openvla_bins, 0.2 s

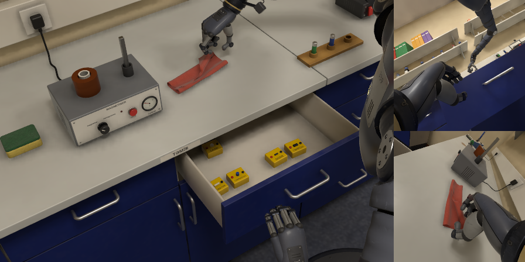R 61 -241 1512, 1 74 67, -88 32 -35, 20, tips 17 22 106, 17 72 108, 7 44 74, -10 40 66, -22 39 60. L 209 212 1180, -15 -38 91, 13 91 40, 32, tips 15 -23 124, 21 -70 125, 4 -70 125, -12 -70 122, -27 -72 109. Camera 1093, -7 -72 -69

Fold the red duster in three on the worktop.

130 124 133 125 108 106 54 128 128 128 128 128 128 128 128 128 128 128 128 128 128 128 128 128 128 128 128 128 83 128 128 128 128 128 128 128 128 128 128 128 128 128 128 128
